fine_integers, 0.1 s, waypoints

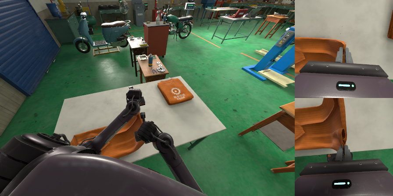R 328 116 211, 24 15 -96, 60 -80 3, 4. L 496 246 211, 25 14 -96, 60 -80 4, 6. Base. Head 20 49. Camera 128 29 802, 62 23 -75, 34 -94 0
32805,11572,21061,-28885,-9779,-4314,421,49587,24632,21069,-28970,-9794,-4319,643,0,0,0,3516,8515

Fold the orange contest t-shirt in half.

32123,12579,22397,-28925,-9822,-4578,47,48911,25631,22371,-28936,-9790,-4569,474,25,1,-9,3387,8482
